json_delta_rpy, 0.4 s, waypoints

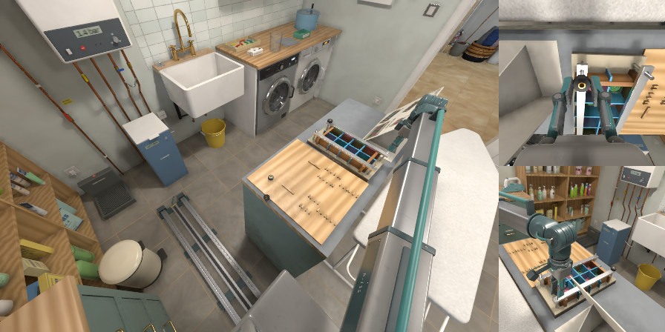R 936 199 979, 0 1 -100, -100 -4 0, 29. Base. Camera 6 225 1613, 42 45 -79, 73 -68 0

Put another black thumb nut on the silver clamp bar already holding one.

{"arm": {"position": {"x": -0.7, "y": 0.6, "z": -9.9}, "rotation": {"roll": -0.4, "pitch": 0.3, "yaw": 0.0}, "grip": 0.00}}
